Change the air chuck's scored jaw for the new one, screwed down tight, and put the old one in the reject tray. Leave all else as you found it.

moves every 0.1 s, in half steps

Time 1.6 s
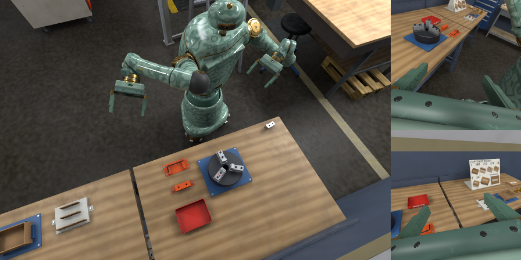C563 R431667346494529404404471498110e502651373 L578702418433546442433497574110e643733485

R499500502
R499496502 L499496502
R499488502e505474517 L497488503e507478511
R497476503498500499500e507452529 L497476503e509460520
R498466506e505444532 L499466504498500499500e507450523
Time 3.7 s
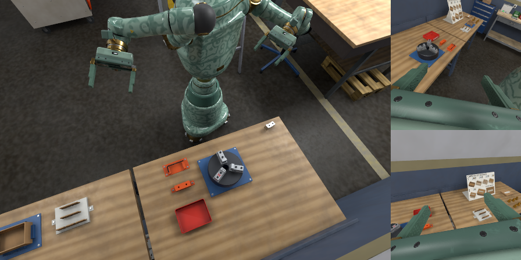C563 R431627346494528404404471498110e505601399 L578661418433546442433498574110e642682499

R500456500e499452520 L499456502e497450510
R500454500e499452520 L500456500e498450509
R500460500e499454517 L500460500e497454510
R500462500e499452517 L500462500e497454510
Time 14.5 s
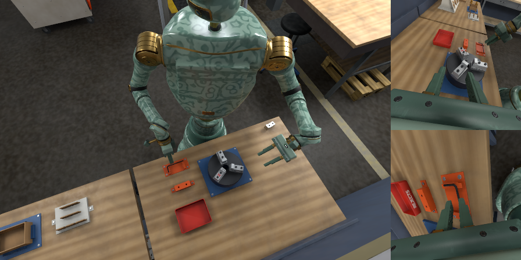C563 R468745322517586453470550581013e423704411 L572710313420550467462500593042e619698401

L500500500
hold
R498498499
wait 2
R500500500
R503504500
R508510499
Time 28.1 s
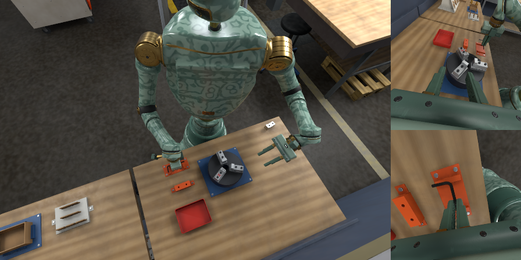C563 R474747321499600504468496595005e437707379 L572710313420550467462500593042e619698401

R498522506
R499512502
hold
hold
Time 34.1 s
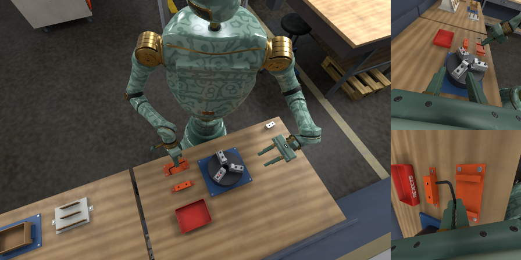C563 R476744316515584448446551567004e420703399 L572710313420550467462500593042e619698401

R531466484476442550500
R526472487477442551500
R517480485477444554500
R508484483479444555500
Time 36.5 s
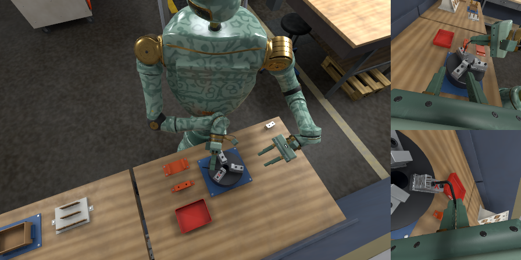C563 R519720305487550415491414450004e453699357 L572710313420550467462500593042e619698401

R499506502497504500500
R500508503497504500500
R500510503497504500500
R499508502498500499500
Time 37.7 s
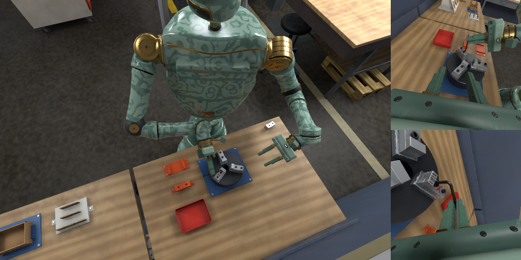C563 R520723300529547416512412455005e433680341 L572710313420550467462500593042e619698401

R508506481502442504500
R507506485502454504500
R503506493502468504500
R500504497502484504500
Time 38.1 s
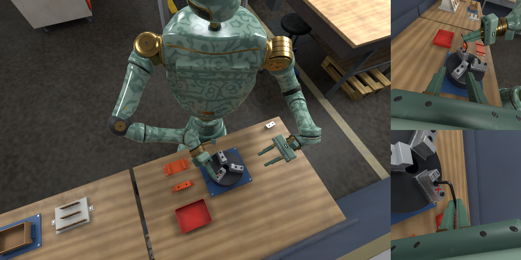C563 R522723297555547431527412461005e426666335 L572710313420550467462500593042e619698401

R497504500500494503500
hold
hold
R497502500499504504500
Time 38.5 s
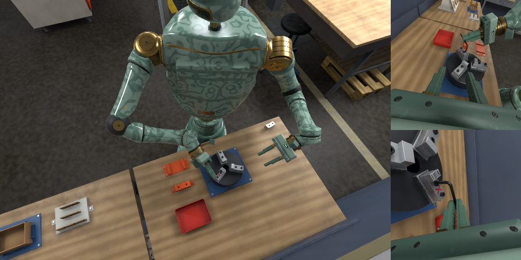C563 R522723298557547433528412462005e425665335 L572710313420550467462500593042e619698401

R496498502499510504500
R492494507499530507500
R490490512498550509500
R492488519497566510500
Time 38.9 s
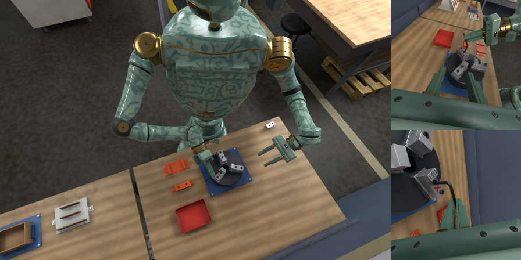C563 R521722299540549422523413457004e430671336 L571710313420550467462500593042e619698401

R491490524498576509500
R492492529498580506500
R495496532497578503500
R499498527497562503500
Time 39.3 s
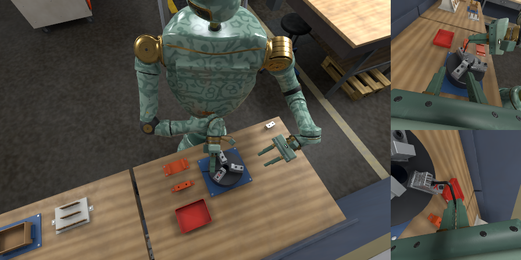C563 R519721304490550414500414449004e451695351 L572710313420550467462500593042e620698401

R499498520499542502500
R498498509499522502500
hold
R499500502500500500500
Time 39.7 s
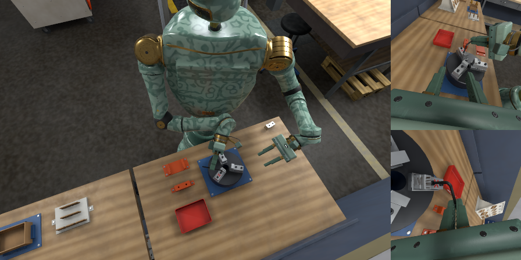C563 R519721306473550418491414451004e461700359 L572710313420550467462500593042e619698401

hold
hold
R500502500
R500504500500498497500
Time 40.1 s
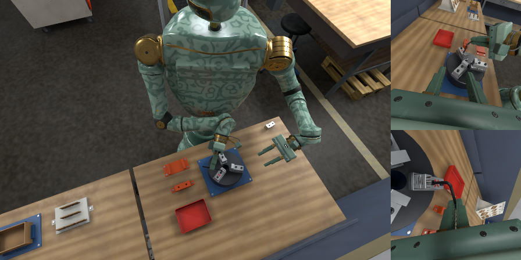C563 R519721306473550418491414450004e461700359 L572710313420550467462500593042e619698401

R498506499500494497500
R498508499
R500508497500494500500
R500504497500492500500
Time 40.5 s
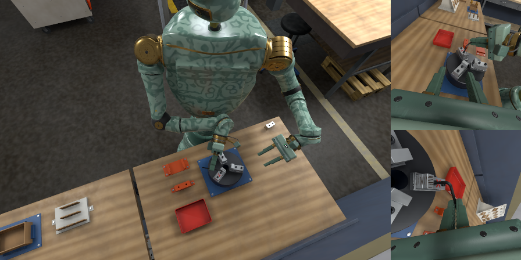C563 R518722306477550416492413451004e458699358 L572710313420550467462500593042e619698401

R498506499
R500506500502496501500
hold
hold
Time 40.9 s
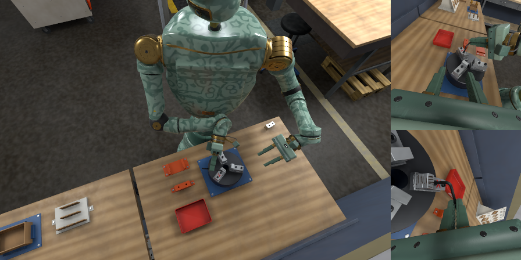C563 R518722305480549415493413451005e457699356 L571710313420550467462500593042e619698401

R500504500
R500502500
R498498499500496503500
R500496497499492504500
R500494497499490504500
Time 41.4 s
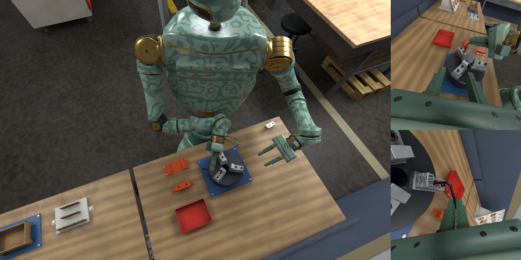C563 R518722305482549414497413451004e455698355 L572710313420550467462500593042e619698401

R500494497500490503500
R498496499499494502500
hold
hold
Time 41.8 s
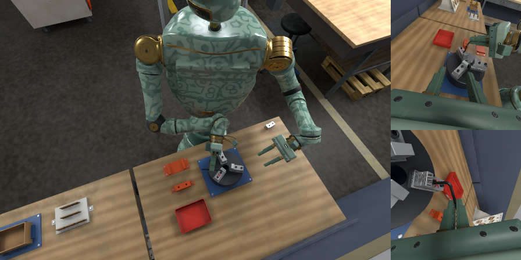C563 R518721304485548414499413452004e453697354 L572710313420550467462500593042e619698401

R502500501500502500500
R500500503498506499500
R502500504498512499500
R501500506498514499500
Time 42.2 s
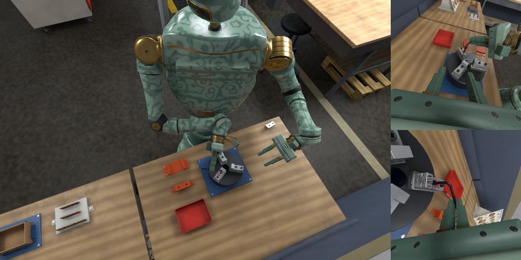C563 R519722305480548414496412452004e456698355 L572710313420550467462500593042e619698401

R501498506498512499500
R499498504497508500500
R500500503
R500500500500502500500
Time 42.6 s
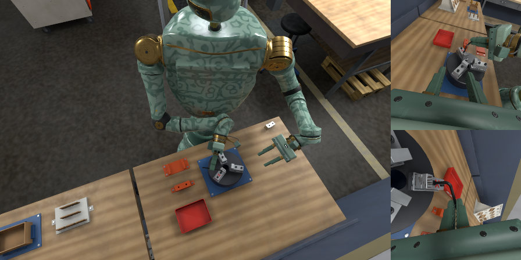C563 R519722306476547415493412453004e459700358 L572710313420550467462500593042e619698401

hold
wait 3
R498500499
R498502499
R500504500
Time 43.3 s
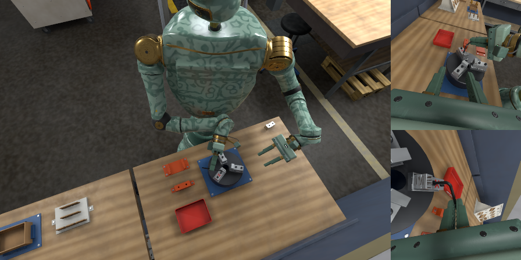C563 R518722305476547415493412453004e459700358 L572710313420550467462500593042e619698401

R499504502
hold
hold
hold
R500502500
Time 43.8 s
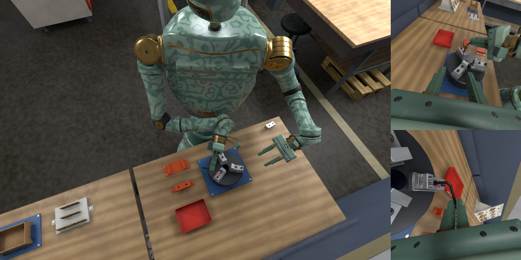C563 R518722305476547415493412453004e459700358 L572710313420550467462500593042e619698401

hold
R501502498500494500500
R501500496498486499500
R501500493498476499500
